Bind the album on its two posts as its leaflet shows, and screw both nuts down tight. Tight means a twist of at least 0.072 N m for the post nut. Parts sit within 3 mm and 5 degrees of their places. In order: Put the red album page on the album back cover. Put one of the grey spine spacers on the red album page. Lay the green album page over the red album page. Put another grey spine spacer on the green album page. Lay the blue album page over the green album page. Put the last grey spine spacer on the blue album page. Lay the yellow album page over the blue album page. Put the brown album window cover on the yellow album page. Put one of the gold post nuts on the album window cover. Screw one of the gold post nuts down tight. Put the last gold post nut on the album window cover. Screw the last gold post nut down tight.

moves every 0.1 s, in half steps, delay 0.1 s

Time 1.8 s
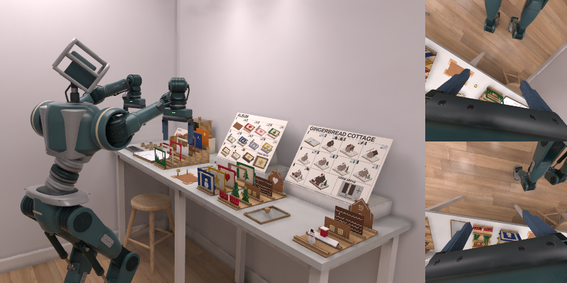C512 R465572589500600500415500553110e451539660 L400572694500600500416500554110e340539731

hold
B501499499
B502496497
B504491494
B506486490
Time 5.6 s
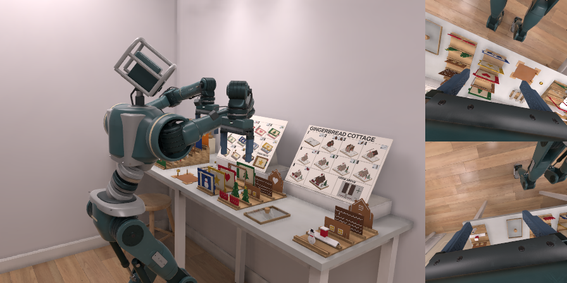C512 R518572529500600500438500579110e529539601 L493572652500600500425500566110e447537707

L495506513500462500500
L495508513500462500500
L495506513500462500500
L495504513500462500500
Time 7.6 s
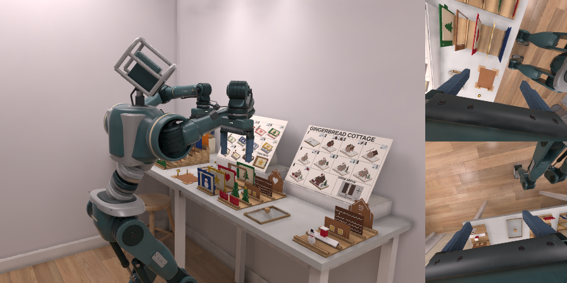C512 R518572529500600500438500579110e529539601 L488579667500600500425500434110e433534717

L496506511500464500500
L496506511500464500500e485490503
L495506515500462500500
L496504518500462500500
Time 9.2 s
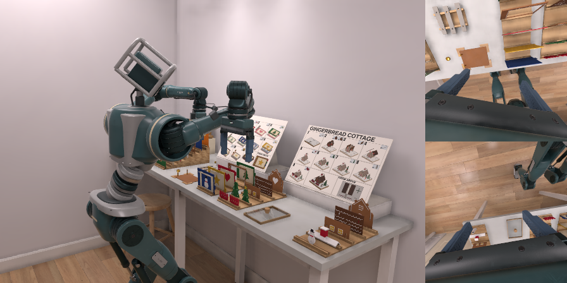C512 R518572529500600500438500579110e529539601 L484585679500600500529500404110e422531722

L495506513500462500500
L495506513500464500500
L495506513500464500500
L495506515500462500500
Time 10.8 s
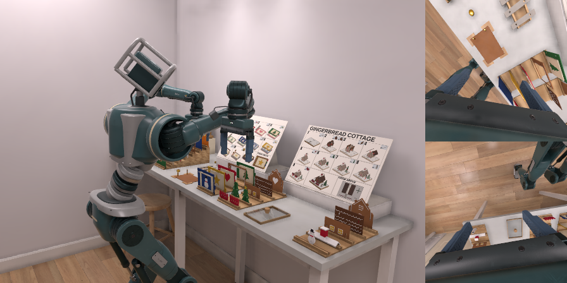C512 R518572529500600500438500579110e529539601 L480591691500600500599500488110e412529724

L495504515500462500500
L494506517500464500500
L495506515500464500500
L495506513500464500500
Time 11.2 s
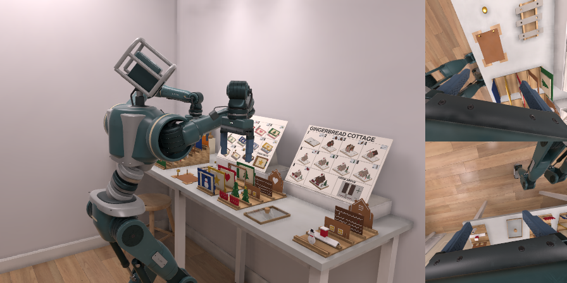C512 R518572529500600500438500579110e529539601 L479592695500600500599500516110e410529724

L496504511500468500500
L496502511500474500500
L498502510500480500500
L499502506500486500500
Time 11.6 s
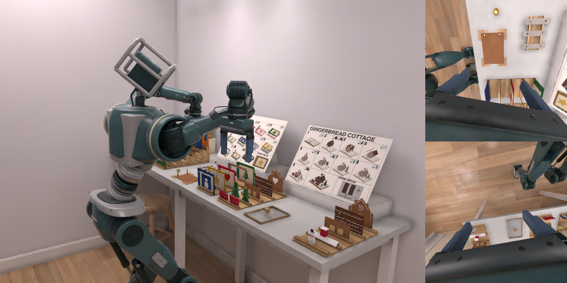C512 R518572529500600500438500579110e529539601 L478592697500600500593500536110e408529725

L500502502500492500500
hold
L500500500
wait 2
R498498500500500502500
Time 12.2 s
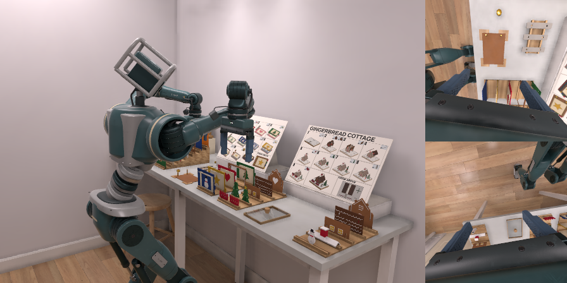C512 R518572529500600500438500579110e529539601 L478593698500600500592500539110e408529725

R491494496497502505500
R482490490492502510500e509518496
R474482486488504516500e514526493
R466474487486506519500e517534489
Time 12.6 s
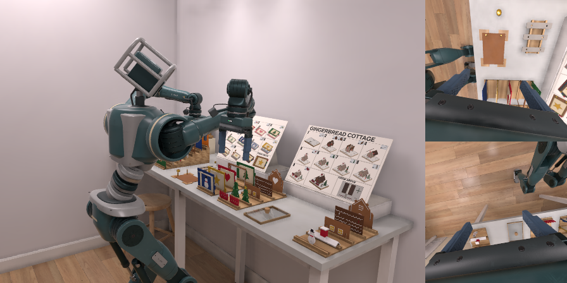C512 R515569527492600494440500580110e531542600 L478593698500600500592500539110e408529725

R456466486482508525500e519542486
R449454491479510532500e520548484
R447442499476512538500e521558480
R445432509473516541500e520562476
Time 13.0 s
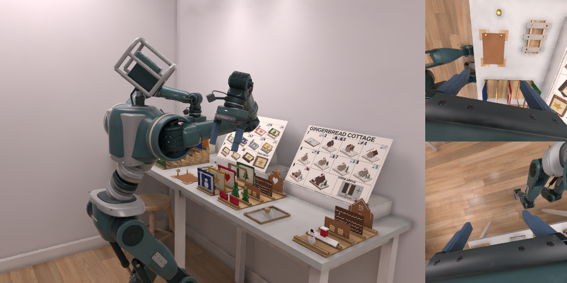C512 R504559526469593481446500584110e535552596 L478593698500600500592500539110e408528725

R446424523470520545500e518570471
R450416544468526546500e518578463
R459414569463530547500e514582456 Le499494496
R472418594461536547500e509582449
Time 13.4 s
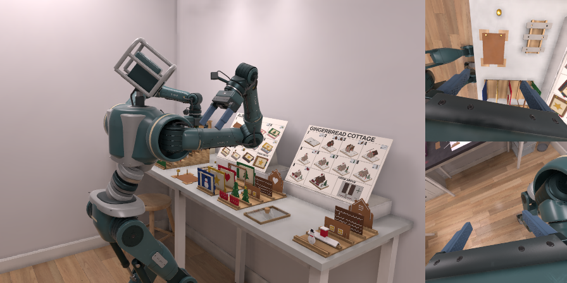C512 R494541535436570469462506592110e538568588 L478593698500600500592500539110e408528724

R489432620457542546500e502584443
R504452644454546543500e497586440
R520484664449548538500e490584434
R533522673444550531500e485576429
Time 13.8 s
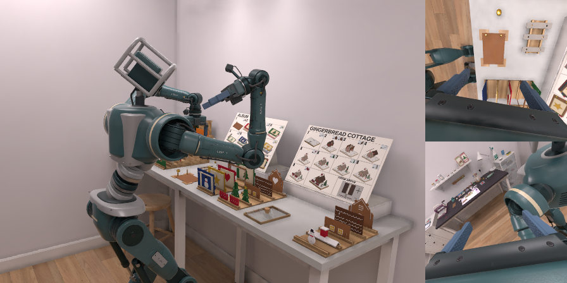C512 R494530561412539474484527595110e538582579 L478593698500600500592500539110e408527724

R535554671444548523500e483560427
R525572661452544512500e488536432
R509570647467542501500e498506444
R495560636484542490500e508476461
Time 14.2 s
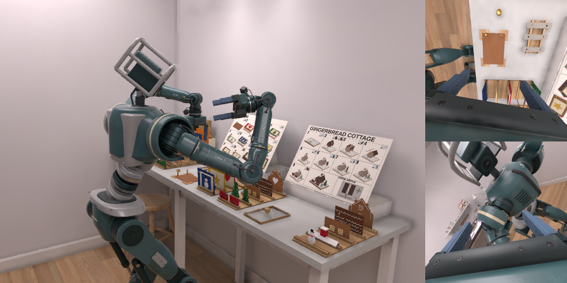C512 R500544601402519498510562578110e535595562 L478593698500600500592500539110e408528724

R493554627496540481500e513462470
R501560619503540474500e514454474
R514570607509538469500e511456468
R527578594510534465500e509458469
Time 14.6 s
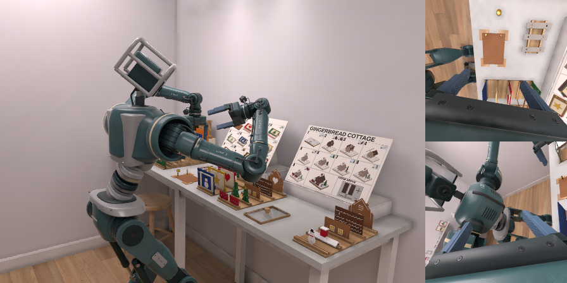C512 R501558627410536524542558570110e538586557 L478593698500600500592500539110e408528724

R538584580510530461500e506458471
R549588566511526459500e504460470
R557586549511522457500e502466472
R562580536511518457500e500470471
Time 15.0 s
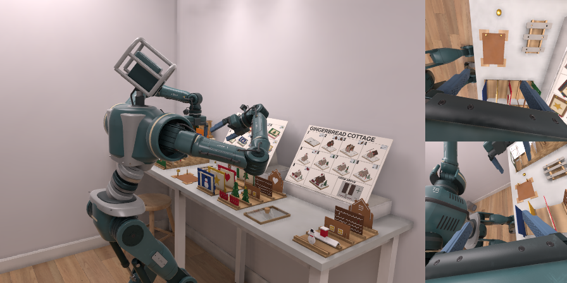C512 R511577641430557543568537563110e539578551 L478593698500600500592500539110e408528724

R562574524509514459500e499470475
R562568515506510460500e498476473
R558558506506506462500e497480477
R553552501505504468500e496482479
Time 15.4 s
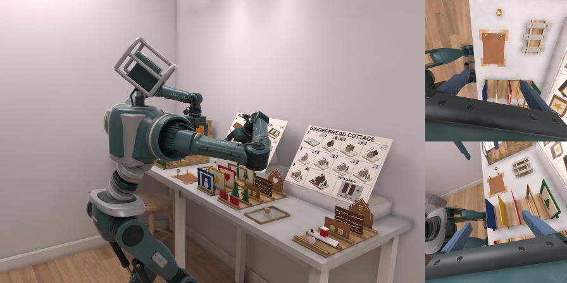C512 R523591645450571550579515559110e538574547 L478593698500600500592500539110e408528724

R546542497504502472500e497480483
R540534496503502476500e497486485
R531526497502502482500e498492491
R522520494501500488500e498494491
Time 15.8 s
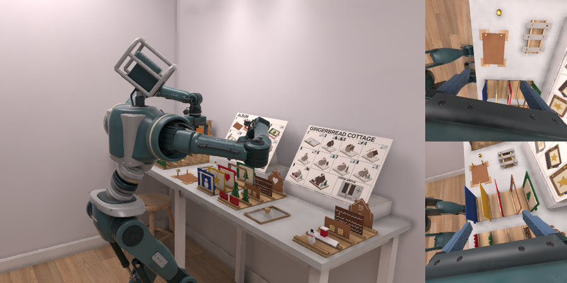C512 R533601644466578552582496558110e537571542 L478593698500600500592500539110e408528724

R513512497500500492500
hold
hold
hold
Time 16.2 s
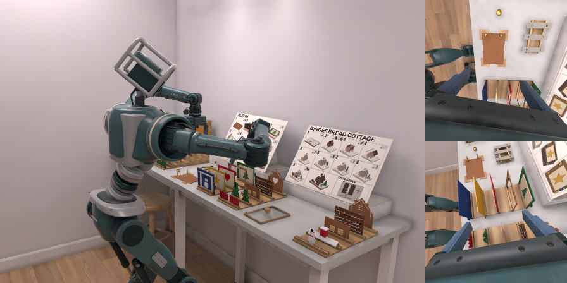C512 R534602644469580552581494558110e537570542 L478593698500600500592500539110e408528724

hold
R497506503500500500493
R494512509
R494520511
R493524513500500500493
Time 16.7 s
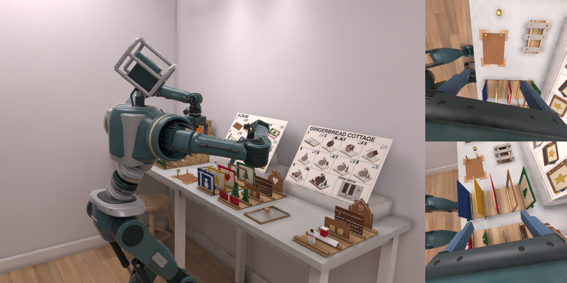C512 R533605645469580552581494558103e538571543 L478593698500600500592500539110e408528724

R490530516
R487534522500500500493
R485538523
R485540523500500500493
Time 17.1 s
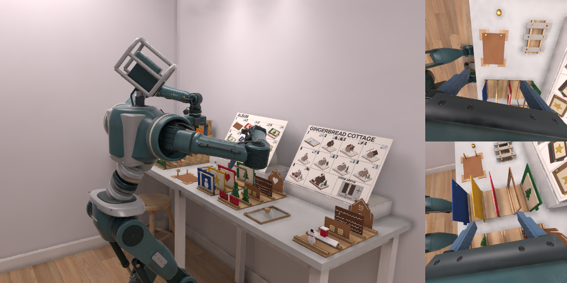C512 R531611649469580552581494558089e538573545 L478593698500600500592500539110e408528724

R483538523
R483538523500502500493
R485536523
R485536523500500500493
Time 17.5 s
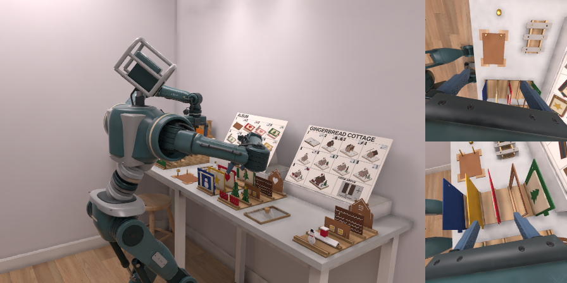C512 R527621655469580552582494557075e539578551 L478593698500600500592500539110e408528724

R487532524
R490528518500500500493
R493518515
R498512510500500500493
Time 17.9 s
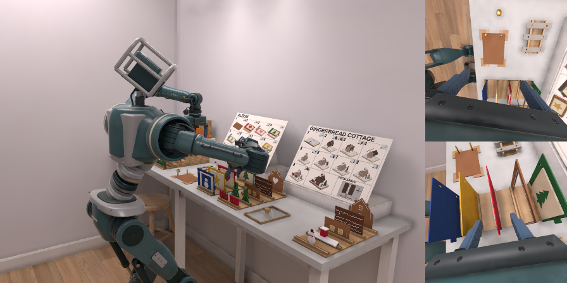C512 R525626659469580552582494558061e539581555 L478593698500600500592500539110e408528724

R499506506
R500502502500500500493
hold
R500500498500500500493
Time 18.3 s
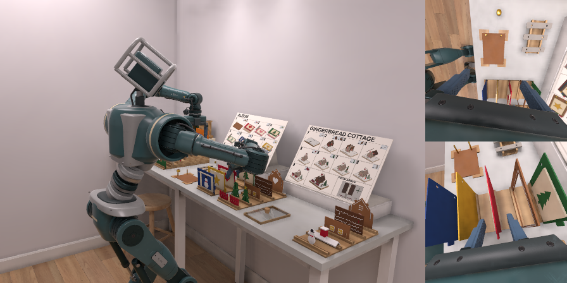C512 R525627660469580552581494558047e539581556 L478593698500600500592500539110e408528724

hold
R500500500500500500493
hold
R500500500500500500493
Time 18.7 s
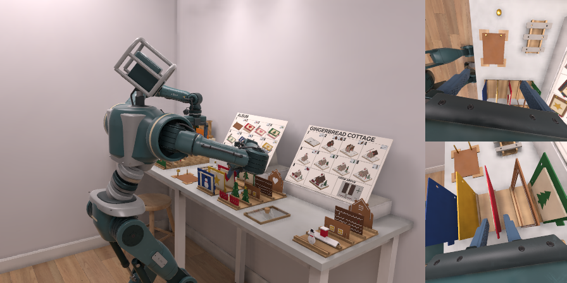C512 R525627660469580552581494558033e539581556 L478593698500600500592500539110e408528724

hold
R500500500500500500493
hold
R500500500500500500493
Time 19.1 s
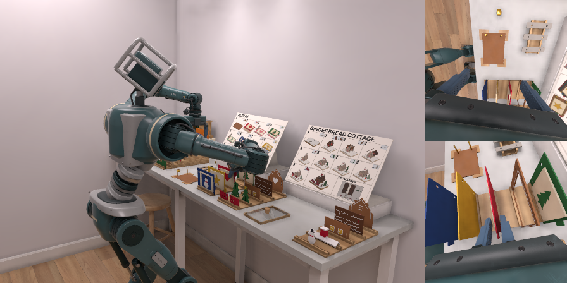C512 R525627660469580552581494558019e539581556 L478593698500600500592500539110e408528724

hold
R500500500500500500496
hold
R500500500500500500497
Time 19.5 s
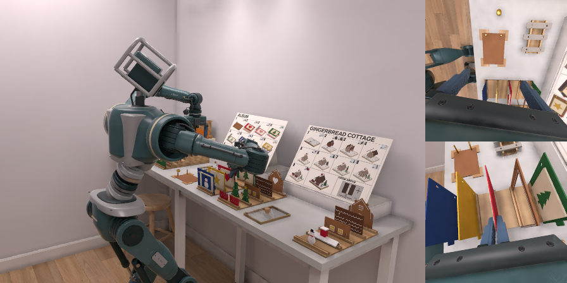C512 R525627660469580552581494558006e539581556 L478593698500600500592500539110e408528724

hold
hold
R500500500500500500504
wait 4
R500494500
R500486502
R498476500
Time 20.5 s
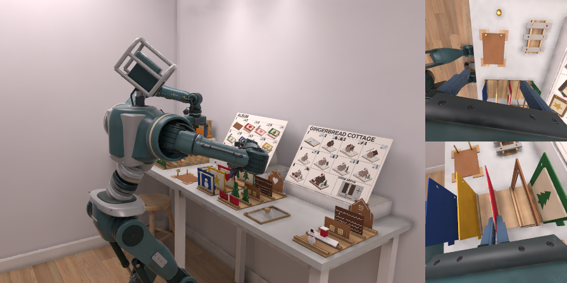C512 R525626660469580552581494558005e539581556 L478593698500600500592500539110e408528724

R498466500
R498452500500502502500
R498438502499502504500e505472503
R497428503496500507500e507468508
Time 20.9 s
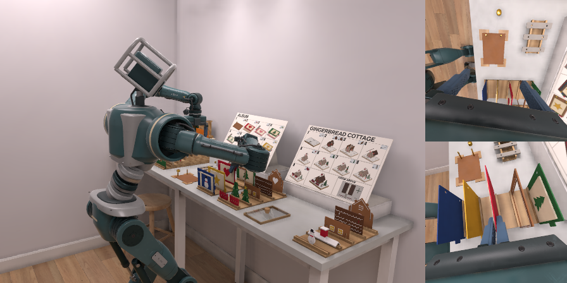C512 R524618660469579552582495557005e540576556 L478593698500600500592500539110e408528724

R497426505494500509500e506468518
R496430507494500511500
R496438507493500513500
R492460507490502518500
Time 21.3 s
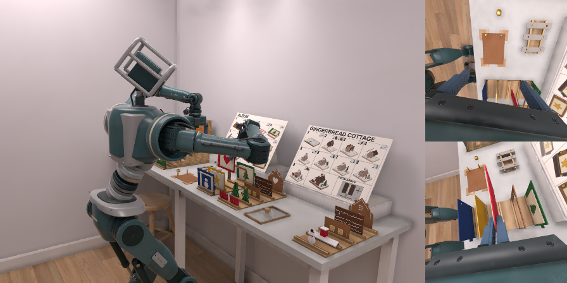C512 R524602661463579549582503557005e541570560 L478593698500600500592500539110e408527724

R489480506487504524500
R485492505484504529500
R482500506484504529500
R482502508484502529500
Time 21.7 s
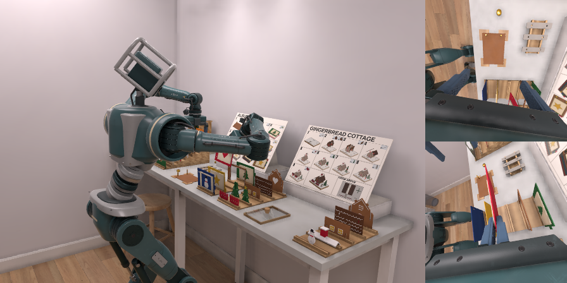C512 R521598662449576542581525553005e541571566 L478593698500600500592500539110e408527724

R484502509483502531500
R484500509483504531500
R484500509484504529500
R484500507484504529500
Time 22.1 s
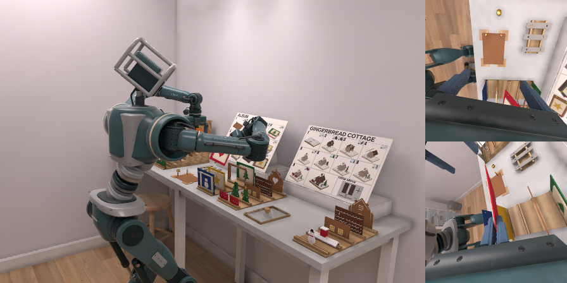C512 R518598664435568535574547548005e541573571 L478593698500600500592500539110e408527724

R482498506483504531500
R482498506483504531500
R484496509484502529500
R486496509484502529500
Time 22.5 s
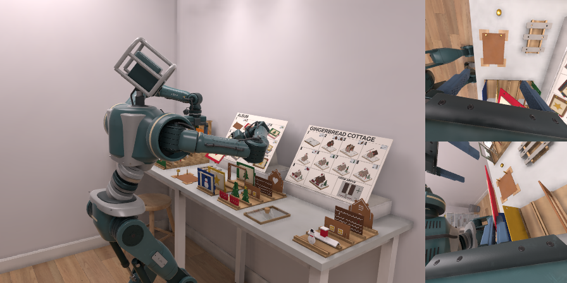C512 R514598666420553528560570537005e540577578 L478593698500600500592500539110e408527724

R484498509483504531500
R484498509483504531500
R484498509484504529500
R485498511484504529500
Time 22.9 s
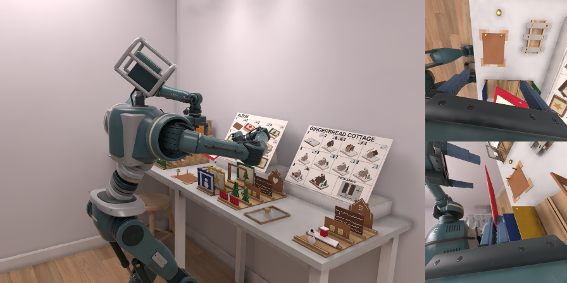C512 R510597668410537524543586526005e538581582 L478593698500600500592500539110e408527724

R485496511483504531500
R481496514483502531500
R475498521484502529500e489516522
R465502531484504529500
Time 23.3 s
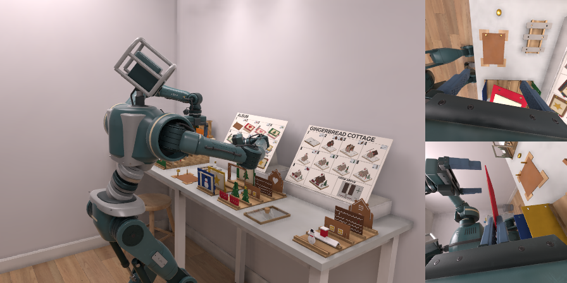C512 R507596671404518523522597513005e536586587 L478593698500600500592500539110e408528724

R457504538484504529500
R452506543487504524500
R449504546490502516500
R450502541494502509500
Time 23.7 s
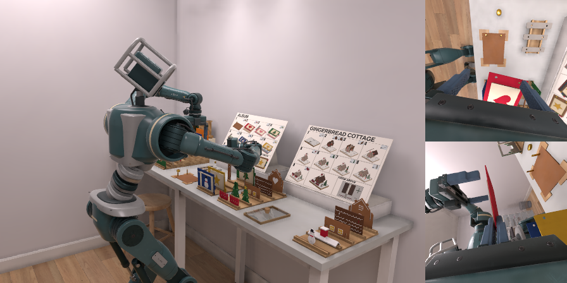C512 R497597679403502524503600502005e531591594 L478593698500600500592500539110e408528724

R458500534
R468500526500500500500
R477502520
R490502510
